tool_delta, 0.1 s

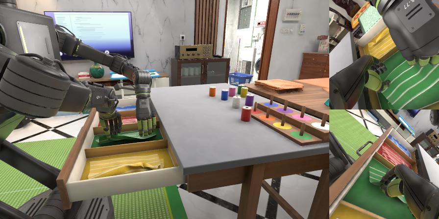R -239 357 695, 0 100 0, -18 0 98, 0, tips 15 42 123, 21 56 125, 4 55 124, -13 52 121, -28 54 109. L -103 349 723, -3 98 17, -17 -18 97, 30, tips 15 -25 125, 21 -69 126, 4 -69 125, -13 -70 121, -27 -72 110. Base. Camera 1041, -1 33 94, 100 2 0

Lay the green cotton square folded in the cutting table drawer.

R500500500t501508497i500494498m500500499r500500501l500500500 L500499502502500500500t500500500i500500500m500500500r500500500l500500500 B500500500
